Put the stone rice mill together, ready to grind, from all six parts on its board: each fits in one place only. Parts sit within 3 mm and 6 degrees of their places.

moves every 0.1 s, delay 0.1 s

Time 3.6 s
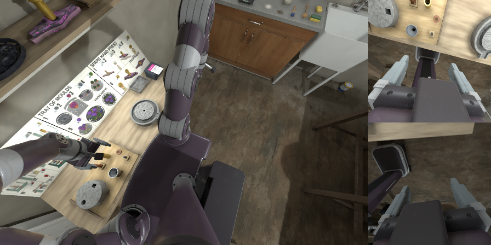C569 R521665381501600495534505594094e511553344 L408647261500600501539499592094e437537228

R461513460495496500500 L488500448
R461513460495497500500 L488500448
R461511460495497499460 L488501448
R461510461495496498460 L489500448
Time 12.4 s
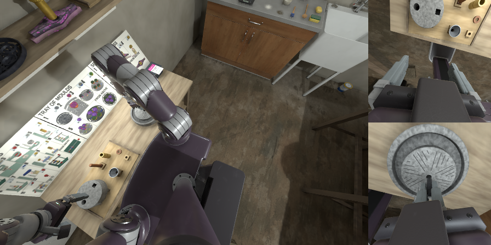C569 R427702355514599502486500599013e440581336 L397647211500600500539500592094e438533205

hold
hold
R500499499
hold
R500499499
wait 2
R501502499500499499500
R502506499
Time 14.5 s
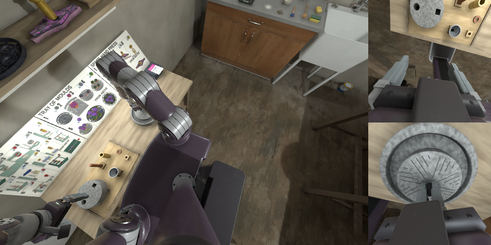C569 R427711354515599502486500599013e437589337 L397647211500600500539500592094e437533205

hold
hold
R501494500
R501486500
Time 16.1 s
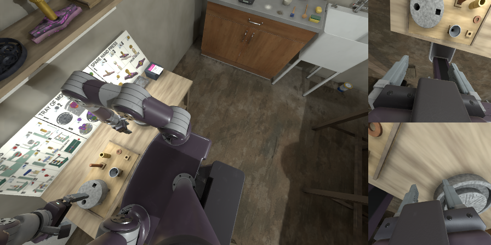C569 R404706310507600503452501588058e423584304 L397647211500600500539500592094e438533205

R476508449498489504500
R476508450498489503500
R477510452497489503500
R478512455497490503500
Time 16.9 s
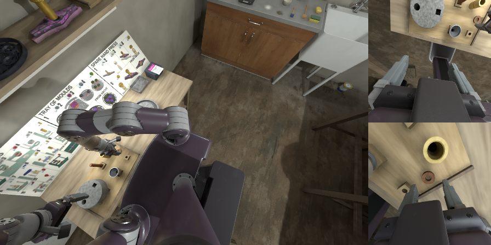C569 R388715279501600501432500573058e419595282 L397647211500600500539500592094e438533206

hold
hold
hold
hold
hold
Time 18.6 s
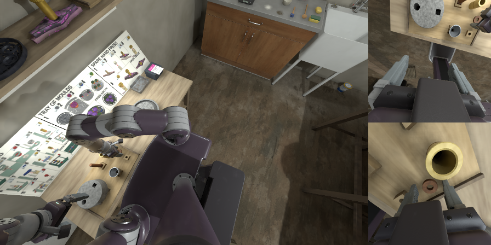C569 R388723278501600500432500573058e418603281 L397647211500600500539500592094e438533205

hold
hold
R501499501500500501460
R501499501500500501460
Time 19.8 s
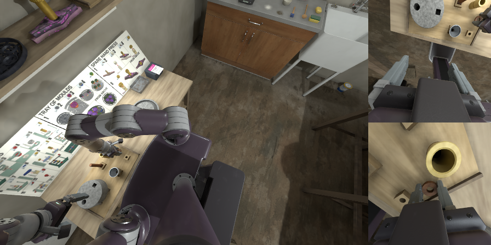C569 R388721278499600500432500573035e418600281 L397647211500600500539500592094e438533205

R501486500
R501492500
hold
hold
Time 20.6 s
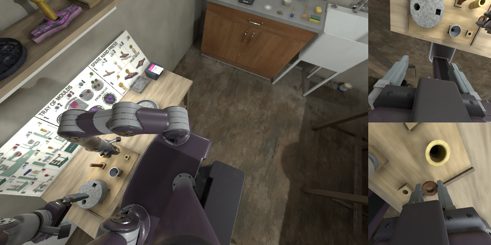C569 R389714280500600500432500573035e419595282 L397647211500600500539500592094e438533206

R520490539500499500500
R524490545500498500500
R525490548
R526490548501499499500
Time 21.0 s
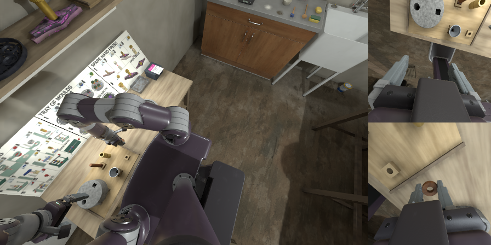C569 R398710298499600499430500572035e421587296 L397647211500600500539500592094e438533205

R526489547501498499500
R526489547
R526488547501498499500
R525488547
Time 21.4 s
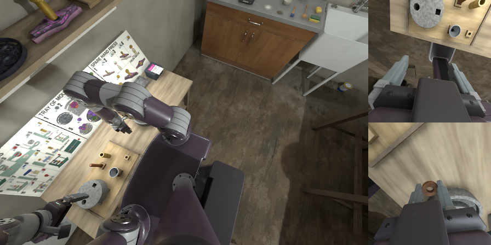C569 R407707315500600500429500570035e425583308 L397647211500600500539500592094e438533205

R524489547501498500500
R525489548
R526489548500498499500
R526490546
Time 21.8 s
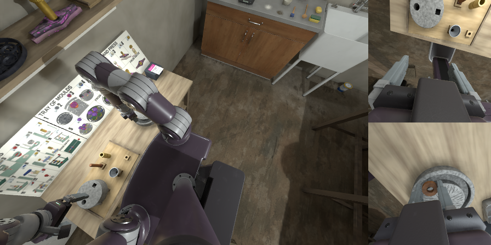C569 R418702338500600499427500568035e435578327 L397647211500600500539500592094e438533205

R524492543501499499500
R519496535501499500500
R513501526501499500500
R507505515
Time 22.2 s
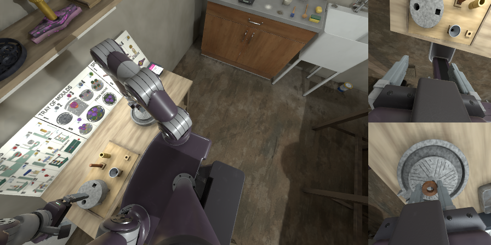C569 R425700351500600499426500567035e442577335 L397647211500600500539500592094e437533205

R503507506
R501505501
hold
hold
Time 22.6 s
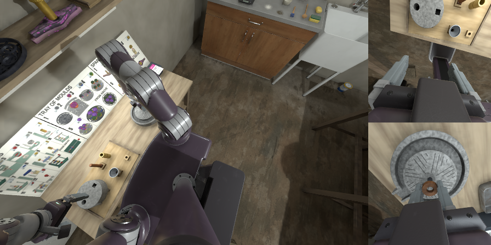C569 R427703354500600500426500567035e443579338 L397647211500600500539500592094e438533205

hold
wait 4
R500501499501499500500
R500503499
R500506499
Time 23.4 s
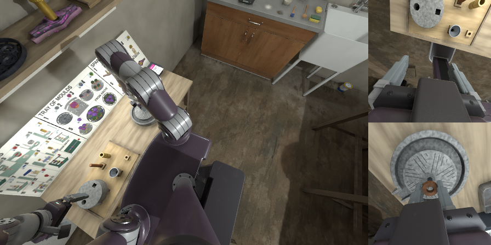C569 R426703354501600501425500566035e443580338 L397647211500600500539500592094e437533205

R500509499
R500515499
R500520499
R501516499
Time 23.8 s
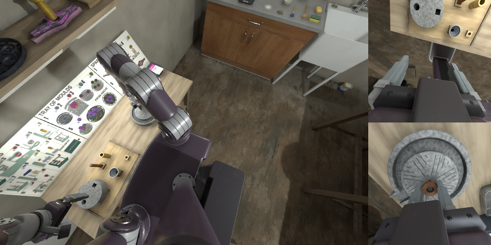C569 R426708354501600501425500566035e441586339 L397647211500600500539500592094e437533205

R501508500
hold
hold
hold
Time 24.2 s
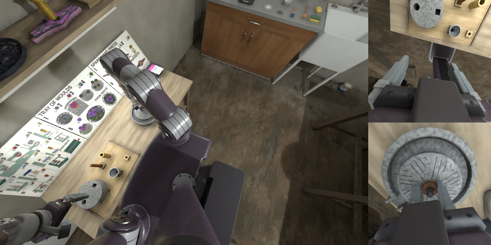C569 R426712354501600501425500566035e441588339 L397647211500600500539500592094e438533205

hold
R501499500500500500517
hold
R501499499
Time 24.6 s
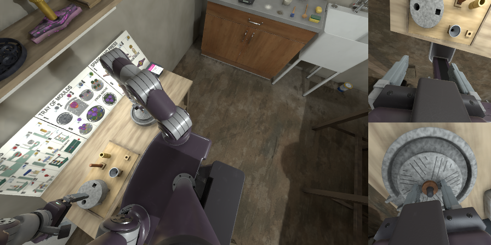C569 R426712354501600501425500566052e441588340 L397647211500600500539500592094e438533205

hold
R500495499
R500487500
R500477498500500500528
R499468495499499500500
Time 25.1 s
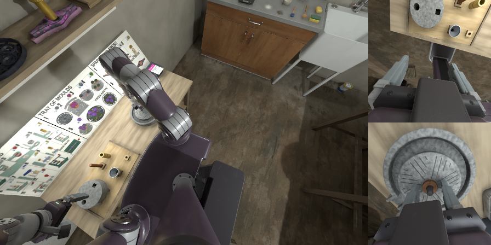C569 R426710354500600501425500566052e441586339 L397647211500600500539500592094e438533205

R494468484499498501500 L499501498500501500500
R487475468498497501500 L496504497501504500500
R482483456497497501500 L492510496502508501500
R478488451497497501500e482487471 L487515495502513501500e490504499
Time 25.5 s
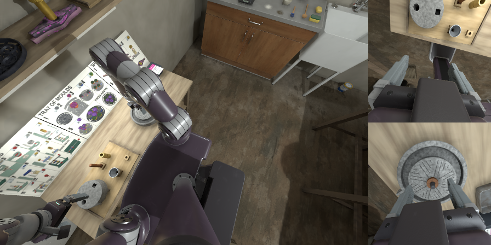C569 R422697345499600499423500564080e440573330 L396648210500600501542499591094e434534205

R477491450497496502500 L484519494503517501500e473511498
R478492448497496502500 L483521494503518502500
R478492448496496502500 L483521493503518502500
R477493448496496502500 L484521493503518502500
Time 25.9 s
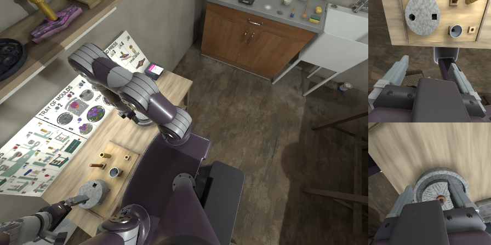C569 R414695327497600497421500561080e434570320 L390656209500600504560497580094e426539204

R477493449497496502500 L484521493503518502486
R478494449497496502500 L484521493503518502500
R478493449496497502500 L484521493503518502500
R477492449496497502500 L484521493504519502500
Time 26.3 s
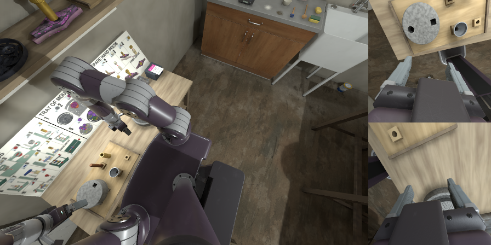C569 R404692303495600492417500556080e429569301 L382667206500600510581495558080e413548200

R477492449496496502500 L484521493504519502500
R478493449496496502500 L485520494503518502500
R478493450496496502500 L486520494503518502500
R477492450497496502500 L486520494503518503500
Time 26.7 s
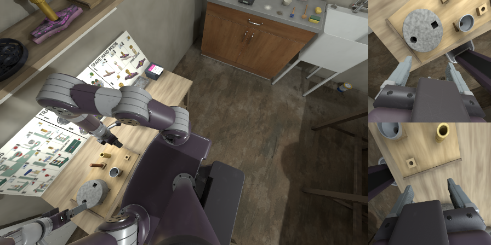C569 R396689285494599489415501552080e428569291 L376675203501599514593493537080e406556198

R477493449497496502500 L485521494503518502500
R478495449496497502500 L485521494503518502500
R478498449496497502500 L484521494503518502500
R477501449496496502500 L484520495503518502500
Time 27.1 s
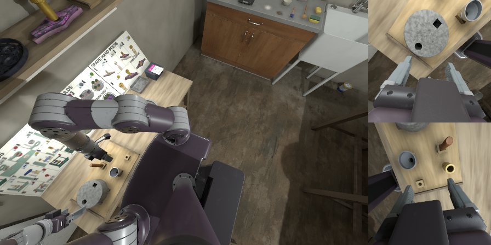C569 R386687261492598484412501547080e427572276 L368686200504598519600495507080e397569193

R477505449497496502500 L484520495503518502500
R478511450497496502500 L485520495503518502500
R481519456497497503500 L486521495503518502500
R486527466496497503500 L487521495503518503500
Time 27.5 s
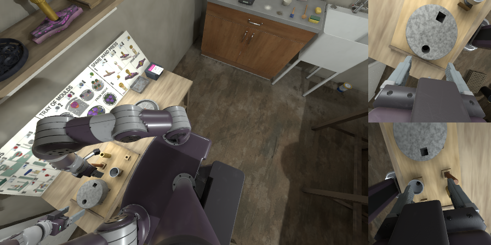C569 R376690241491598480409501542080e424583265 L361695198508597522598496480080e391580191

R492528478497497502500 L491518496502515502500
R496523489 L495513498501510502500
R499514496498499502500 L499507500501505501500
L501502500500502501500
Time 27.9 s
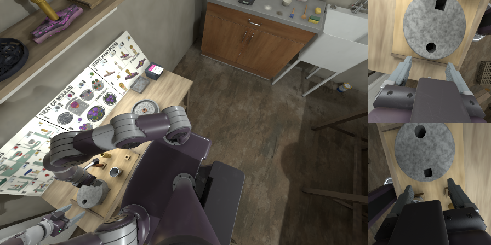C569 R373701233491597477408500539080e423594263 L358702196510597524592499462080e389588189

L501499500
R501499500500500500500
hold
hold
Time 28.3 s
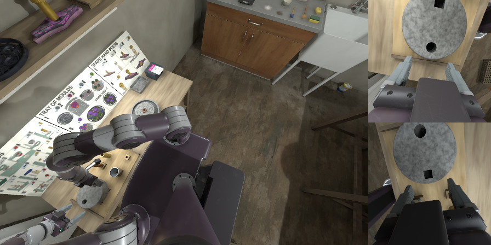C569 R373702232490597476408500539080e422594263 L358702196510597523592500461080e388588189

hold
R502499501
R502500501 L501499501
R502505502 L501504502
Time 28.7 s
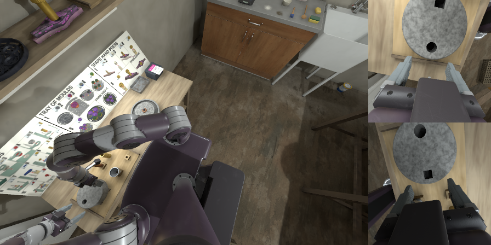C569 R373702232490597477408500539080e422595263 L357703196510597523592500461080e388588189

R502511503 L501510503501500500500
R502516503 L501515502
R502519501 L502519500
R502523500 L502523500
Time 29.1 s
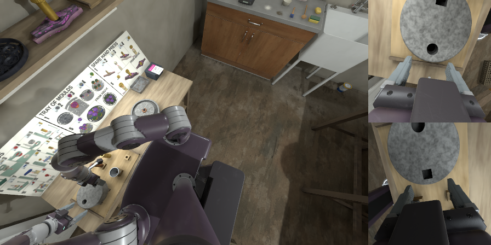C569 R373709233490597477408500539080e422600263 L358709196511596524592500461080e387594189

R502527500 L502527500e492523498
R501528501 L502527500
R501525501 L501524500
R501517501 L500516501
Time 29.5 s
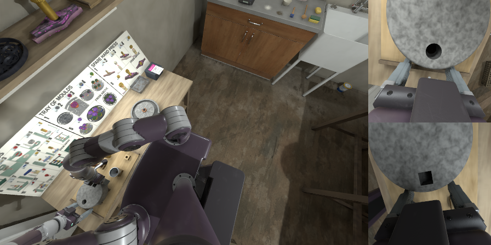C569 R373720233490597477408500539080e421611263 L358720196511596524592500461080e385603189

R502510501 L501509501
R501506500 L502506501
R501505499 L502505502
R500503497 L502503504
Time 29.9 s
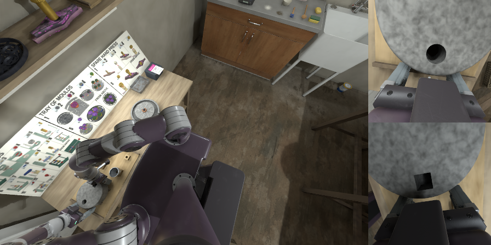C569 R373724233490597477408500539080e421615262 L358724197510596524592500461080e384607189

R499501495 L503501506
R499499494 L504500507
R499499494 L505499507
R499495494499500501500 L505497507
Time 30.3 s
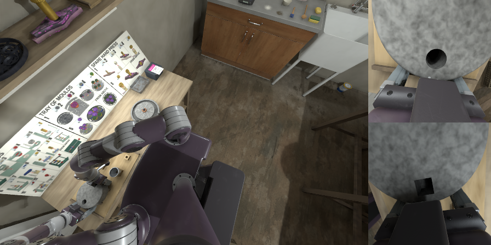C569 R373724232490597477408500540081e422617262 L358724198509597523592501460081e384607190

R498491494 L505495507501499499500
R498485494 L505492507
R498479494 L506487507
R497472494 L506479506503498498500
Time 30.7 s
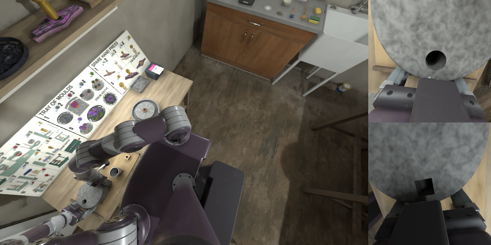C569 R374723232491597478409501540081e423615262 L359723198509597522591501459082e386605191

R497467494496499503500 L506472506504498497500
R496461494494499504500 L505466506508498496500
R496457494493499505500 L504462507511498494500
R496456494493499505500 L504462507512499494500
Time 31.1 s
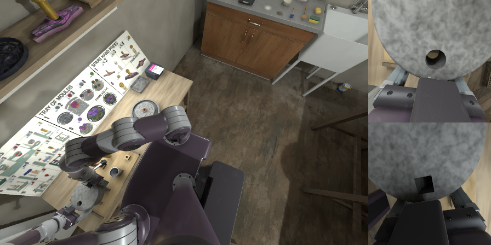C569 R374712232490596475408501540081e422605262 L359713199512595528591501459082e386598189

R497459494493499504500 L505464506512499494500
R497468494494499504500 L505472506509498495500
R497477494495499503500 L505480506507499496500
R497485495 L504488506
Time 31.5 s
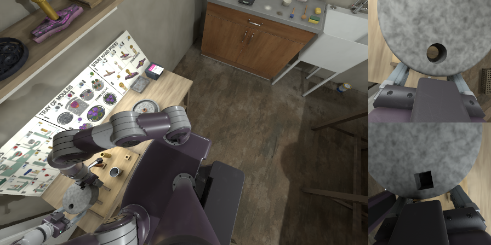C569 R374700232487594469408500540082e424592265 L359702199516591539592501460082e388592186

hold
hold
L505495506502499499500
hold
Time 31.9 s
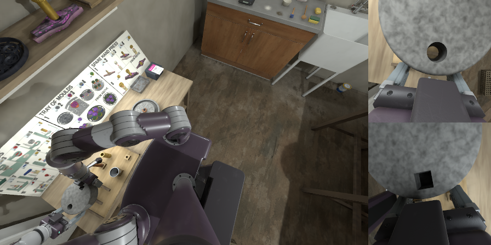C569 R374699232487594469408501540082e424591265 L360701199517590540592500460082e388591185

hold
hold
R497488495496499503500 L504490506
R497483496494499504500 L505485507
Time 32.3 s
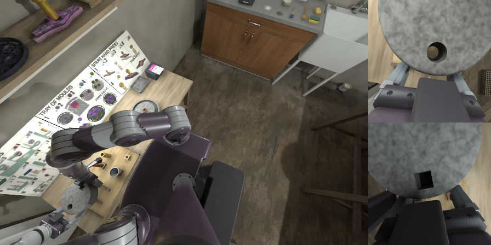C569 R374699232487594469408501540082e424591265 L360701199517590540592500460082e388591185

R499476501494499504500 L507478512
R503471507494499504500 L511474518
R506472514494499504500 L514474525502499498500
R509476519494499503500 L517477529
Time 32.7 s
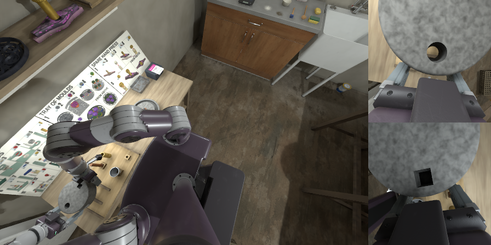C568 R375692235484592463408500540082e426585269 L361694202517590540592501460082e390585187

R510481523 L518482533502499498500
R509484526496499503500 L518485536
R511489529497499502500 L520488539503499498500
R512492531 L522490541503499498500
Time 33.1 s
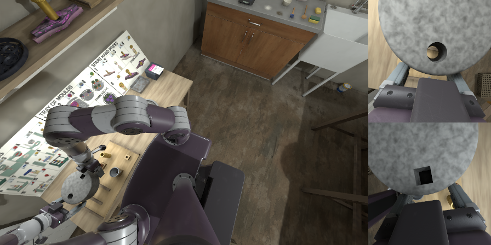C569 R381687249484590460408500538082e429578279 L367688216516590540592500462082e393576196

R514493532498499502500 L523493543
R514494532 L523495543503499499500
R514495532 L523496543
R514497532498500501500 L522497543
